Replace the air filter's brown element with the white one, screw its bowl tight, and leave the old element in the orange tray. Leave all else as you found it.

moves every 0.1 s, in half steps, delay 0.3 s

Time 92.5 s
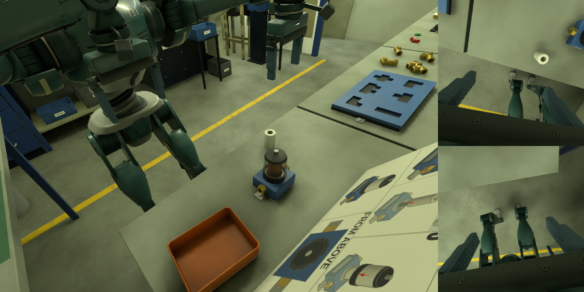C541 R451561358500600500430500428110e393517311 L541566399500600500430500428110e534525473

hold
B505503500
B516510500
B529518500
B538523500
B541524500
B534520500
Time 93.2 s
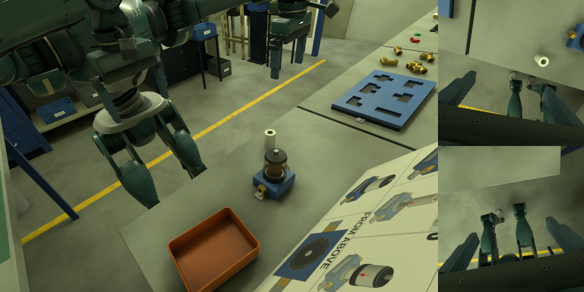C541 R457561357500600500430500428110e400517310 L547566398501600500430500428110e541525471

B520512500
hold
hold
hold
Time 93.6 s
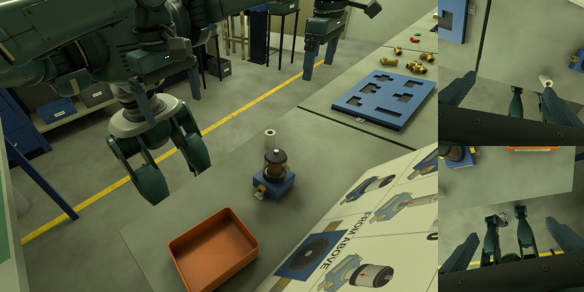C541 R474561353500600501430500428110e414517306 L564566394500600500430500428110e555525468

hold
hold
hold
hold
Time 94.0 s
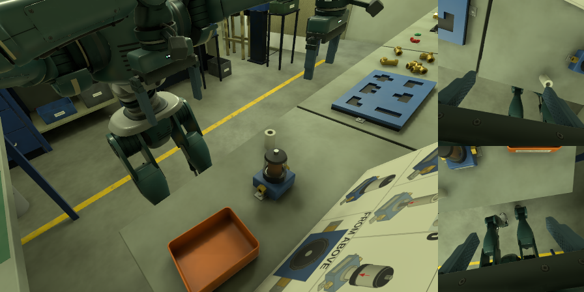C541 R473561353500600500430500428110e415517306 L563566394500600500430500428110e556525467

R486500491 L487504483500506500500
R468500479 L475508462500514500492
R446500466 L457510440500522500500
R431500457 L448512426500526500489
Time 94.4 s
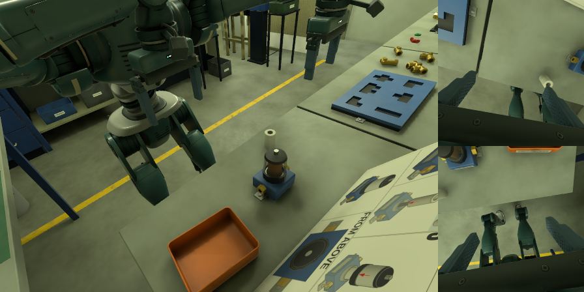C541 R473561353500600500430500428110e415517306 L563566394500600500430500429110e556525467

R424500451 L444516419500528500500
R421500449 L440516414500530500494
R424500453 L440514414500530500500
R429502457e405516513 L440516416500530500495e479496416
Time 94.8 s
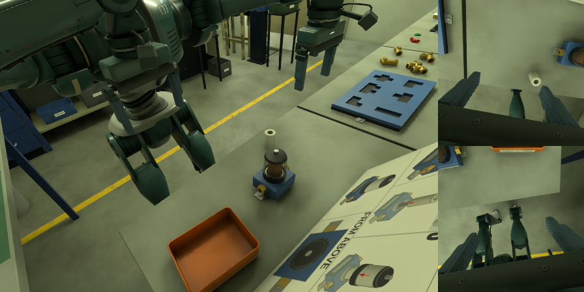C541 R459561344500600500430501428110e397521303 L552569378500600500418500443097e556525452

R446500466 L442516416500530500500
R462500478 L444514417500530500493
R482500488 L444516419498530502500
L445514421498528502500
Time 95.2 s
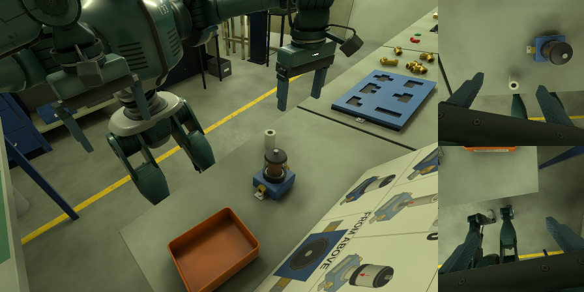C541 R446561336500600501430501428110e381524305 L541572362500600501408500461086e553525438

L458512438498522500500
L470508457500516500500
L486504479
L495500493498502500500
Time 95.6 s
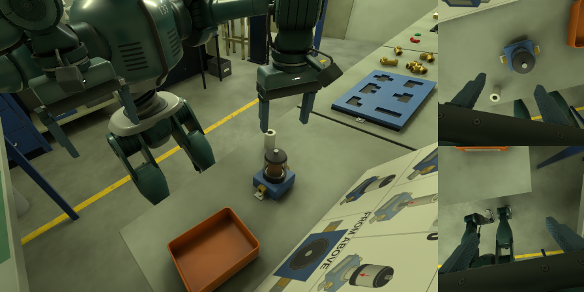C541 R442561334500600500431500428110e374526307 L529575346500600500402500480079e545526421

hold
hold
L500520500500502500500
L500542498500504500493
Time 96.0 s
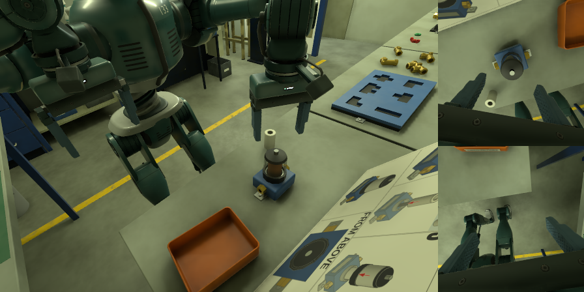C541 R442561334500600500430500428110e374526307 L526576342500600500401500486079e541526415

L499562496500506500500
L499568496500506500490
L498570498500508500500
L500564498500508500500
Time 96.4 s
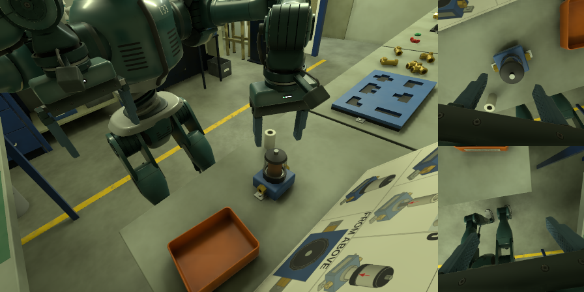C541 R442561334500600500430500428110e374526307 L526581342500600500401500488072e542528415

L500550500
L500534500
L500516500
L500506500
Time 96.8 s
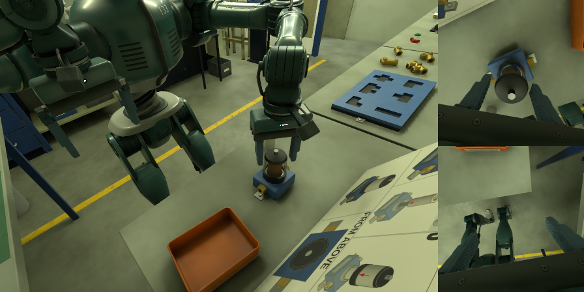C541 R442561334500600500430500428110e375526307 L526595341500600500400500493064e542535414

hold
L500500500500500500460
L500500500500500500460
L500500500500500500460
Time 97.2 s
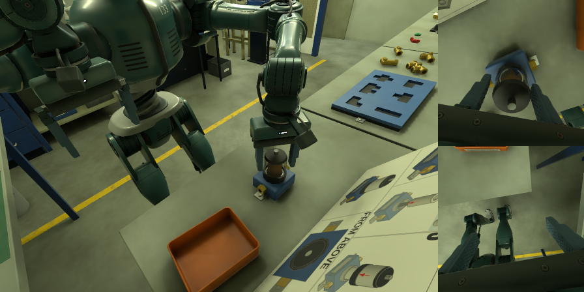C541 R442561334500600500430500428110e375526307 L526599341500600500400500493064e542538414

L502500500500500500460
L502500500500500500490
L502500500500500500490
R500500500 L502500500500500500490
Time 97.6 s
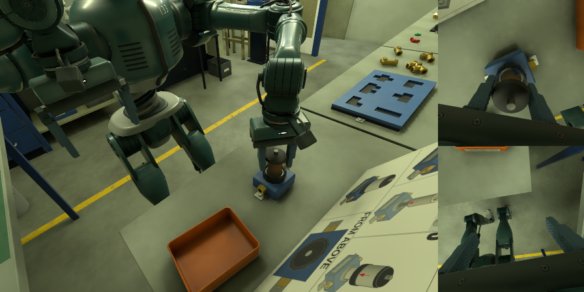C541 R442561334500600500430500428110e374526307 L525599341500600500400500493051e542538414

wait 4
L502498500500454500500
L502498500500410500500
L500498500500388500500
L500498502500384500500
L500498502500388500500
L500498502502388500500
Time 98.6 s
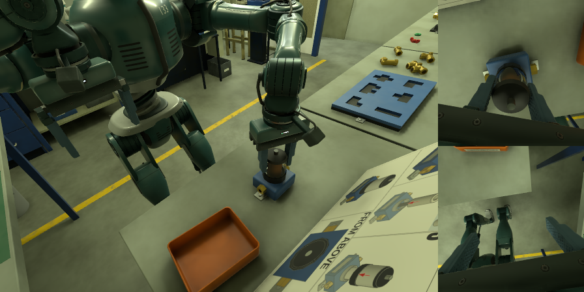C541 R442561334500600500430500428110e374526307 L526599341500600500407500464051e542538414

L500498502502388500500
L500498502502388500500
L500498502502386500500
L500498502502388500500
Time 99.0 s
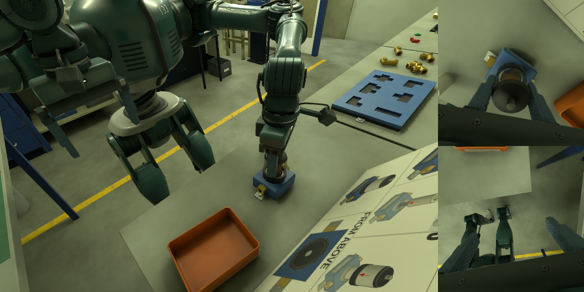C541 R442561334500600500430500428110e374526307 L526599341500600499464499407051e542538415

L500498502502388500500
L500498502502388500500
L500498502502388500500
L500498502502388500500e498494498
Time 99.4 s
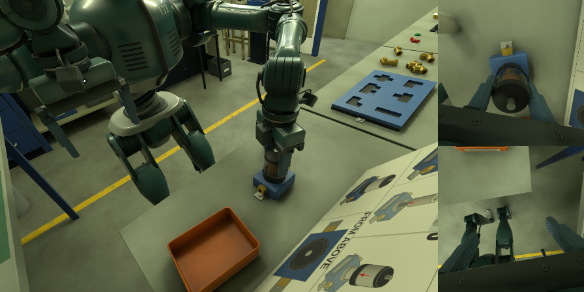C541 R442561334500600500430500428110e374526307 L526599341500600499543499410051e542538415

L498498500502388502500
L498498500502388502500
L498498500502388502500
L500498500502388502500
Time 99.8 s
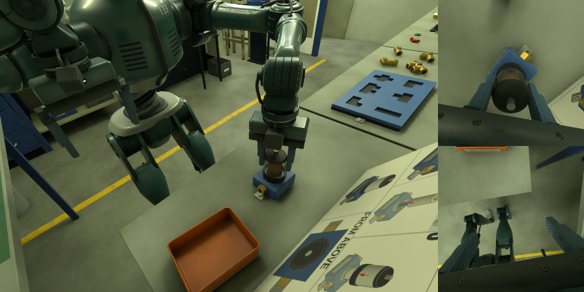C541 R442561334500600500430500428110e374525307 L526598341501600499595499469051e542538415

L500498500500388502500
L500498500500388500500
L500498500500388500500
L500498500500390500500
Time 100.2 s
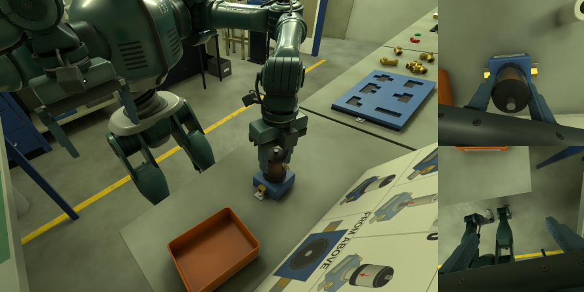C541 R442561334500600500430500428110e374525307 L525598341501600500588500548051e542538415

L500498500500388500500
L500498500500388500500
L500498500500388500500
L500498500500388500500
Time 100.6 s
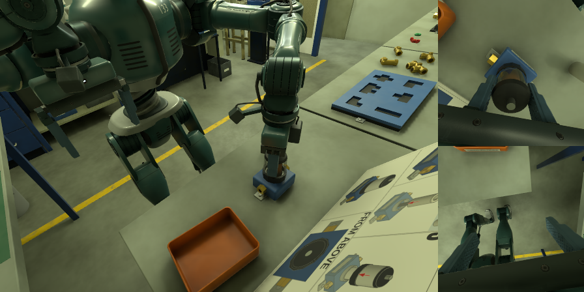C541 R442561334500600500430500428110e374525307 L525598341500600500526500597051e542538414

L500498500500386500500e502492502
L500498500500394500510
L500498500500434500500
L500500500500474500500
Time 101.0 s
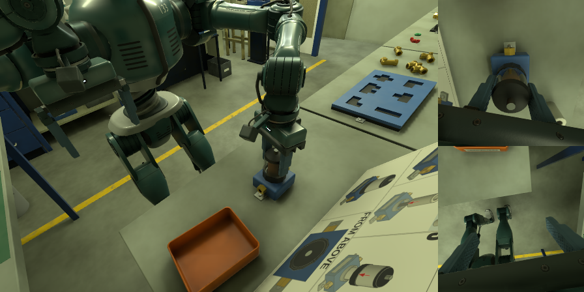C541 R442561334500600500430500428110e374525307 L525598341500600500448500585051e542538414

hold
L500502500500508500500
L500500500500546500500
L502500502500588500500
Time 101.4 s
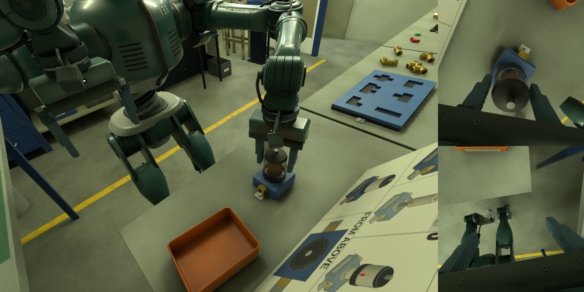C541 R442561334500600500430500428110e374526307 L525598341500600500413500549061e542537414

L502500502500608500500
L500500500500612500500
L500500500500612500500
L500500500500612500500
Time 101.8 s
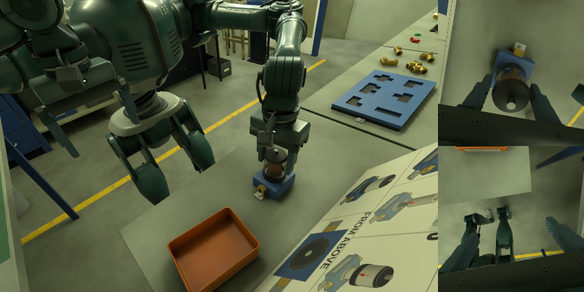C541 R442561334500600500430500428110e374526307 L525598341500600500433500574061e542537414

L500500500500612500500
L500500500500612500500
L500500500500612502500
L500500500500614502500
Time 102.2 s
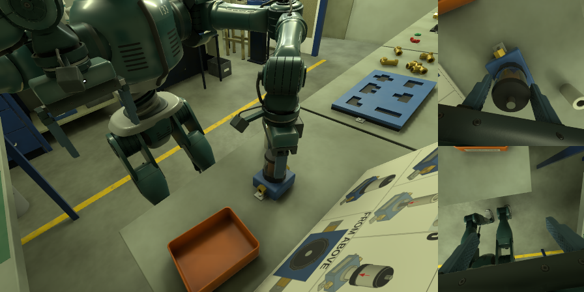C541 R442561334500600500430500428110e374526307 L526598341500600500508500600061e542538414

L500500500498612500500
L500500500498612500500
L500500500500614500500
L500500500500612500500
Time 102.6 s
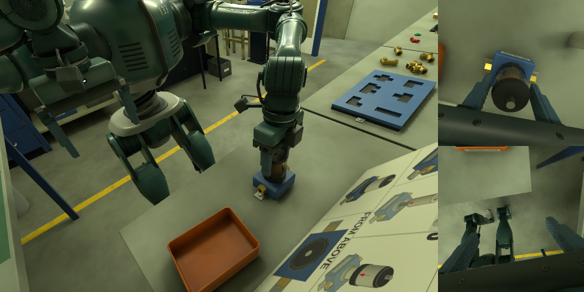C541 R442561334500600500430500428110e374526307 L526598341500600500578500562061e542538414

L498500500500614500500
L500500500500612502500
L500500500500612502500
L500500500500614500500
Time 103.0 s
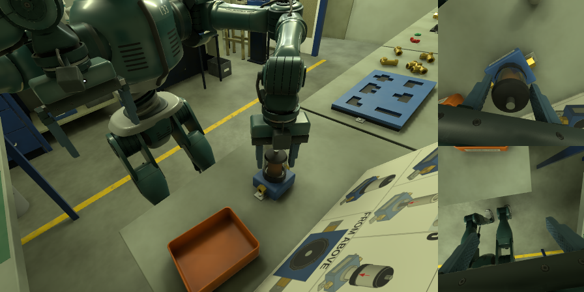C541 R442561334500600500430500428110e374526307 L526598341500600500599500485061e542538414

L500500500500614500500
L500500500500612500500
L500500500500614500500
L500500500500604500500
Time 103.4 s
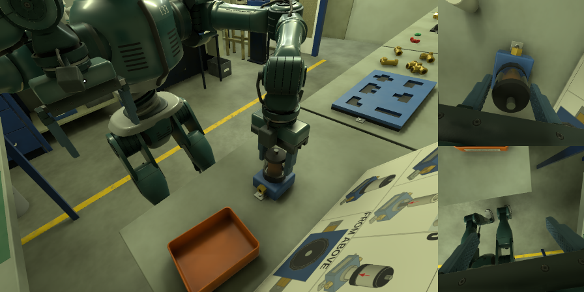C541 R442561334500600500430500428110e374526307 L525598341500600500557500418061e542538415

L500500500500566502500
L500500500500526502500
hold
L500500500500500500460
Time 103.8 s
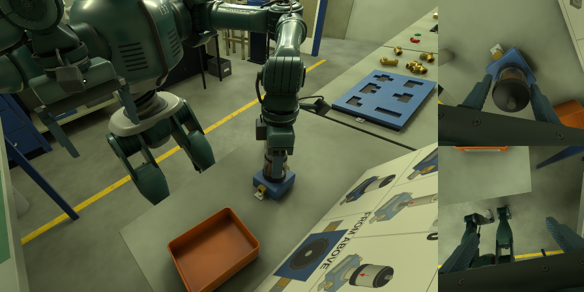C541 R442561334500600500430500428110e374526307 L525598341500600500480500402061e542538414

L500500500500500500460
L500500500500500500460
L500500500500500500490
L500500500500492498490
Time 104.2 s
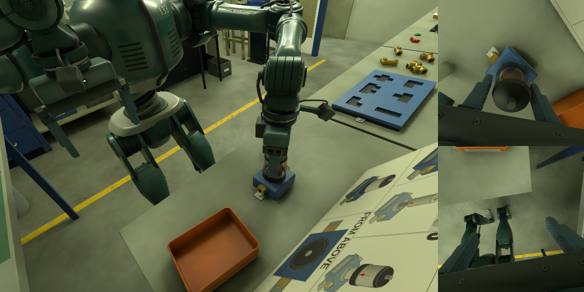C541 R442561334500600500430500428110e374526307 L525598341500600500469500405055e542538415

L500500500500454498490e500490500
L500500500500412500500
L500500500500392498500
L500500500502390498500
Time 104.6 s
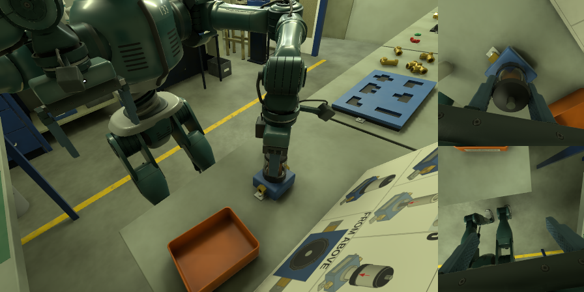C541 R442561334500600500430500428110e374526307 L525598341500600500471500404050e542538415

L500500500502388500500
L500500500502388500500
L500500500502386500500
L500500500502388500500
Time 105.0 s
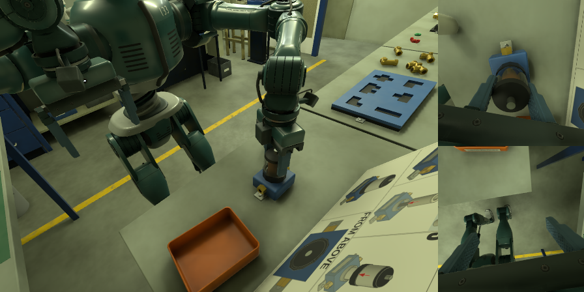C541 R442561334500600500430500428110e375526307 L525598341500600499540500408050e542537415

L500500502502388500500
L500500502502388500500
L500500502502386500500
L500500502502388500500
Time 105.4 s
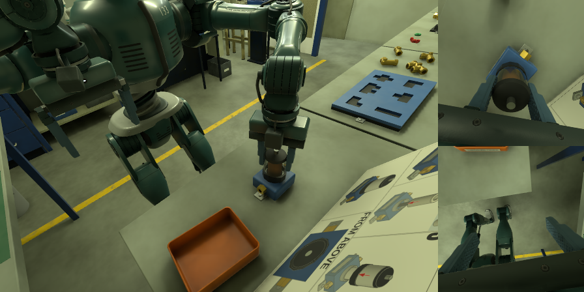C541 R442561334500600500430500428110e375526307 L525598341500600499594500467050e542537415

L500500500502386500500
L500500500502388502500
L500500502502386502500
L500500502502388502500
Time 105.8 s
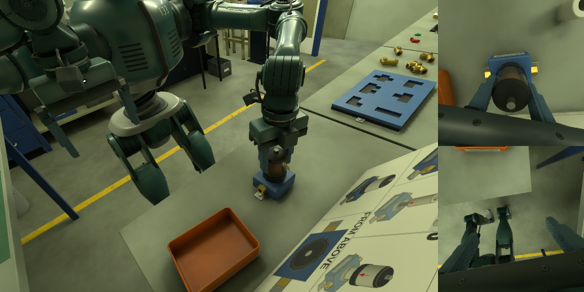C541 R442561334500600500430500428110e375526307 L526598341501600499589500546050e542537415

L500500500502388502500
L500500500502386502500
L500500500500386502500
L500500500500388502500
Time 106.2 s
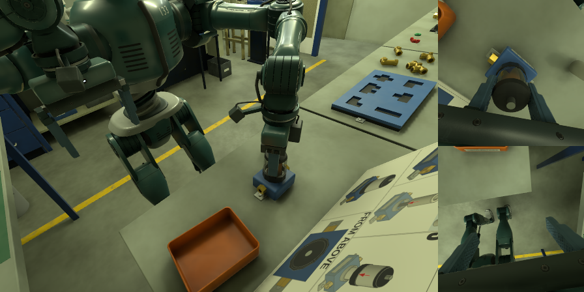C541 R442561334500600500430500428110e375526307 L526598341501600499527500596050e542537415

L500500500500386502500
L500500500500394502500
L500500500500432502500
hold
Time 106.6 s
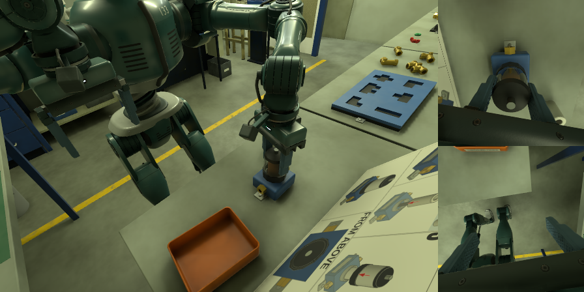C541 R442561334500600500430500428110e375526307 L526598341501600500448500585050e542537414

hold
hold
L500500500500500502511
hold
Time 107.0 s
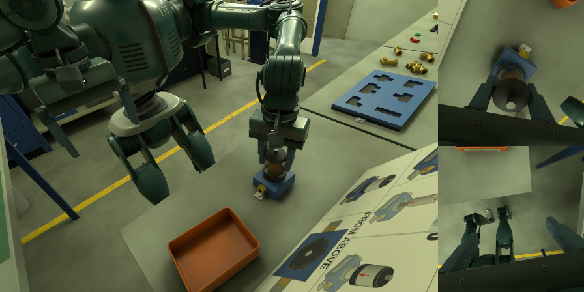C541 R442561334500600500430500428110e375526307 L526598341501600500413500549050e542537414

hold
hold
L500500500500524500500
L500500500500568500500
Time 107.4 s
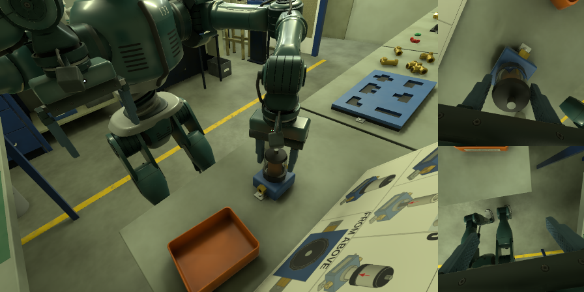C541 R442561334500600500430500428110e375526307 L526598341500600500413500549061e542537414

L500500500500600500500
L500500500500610500500
L500500500498614500500
L498500500498614502500
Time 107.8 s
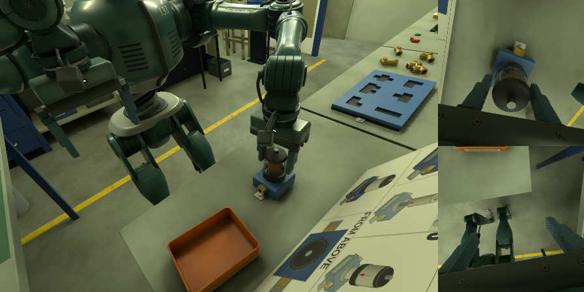C541 R442561334500600500430500428110e375526307 L526598341500600500432500574061e542537414

L500500500500612500500
L500500500500614500500
L500500500500612500500
L500500500500612500500
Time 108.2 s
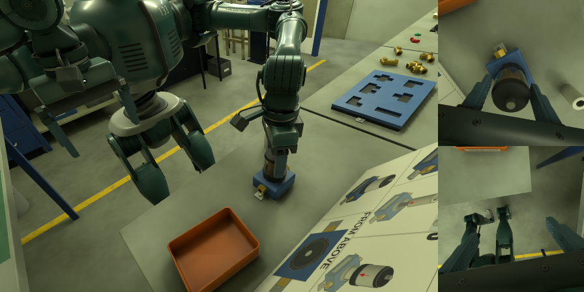C541 R442561334500600500430500428110e375526307 L525598341500600500508500600061e542537415

L500500500500612500500
L500500500500612500500
L500500500500610502500
L500500500500614502500
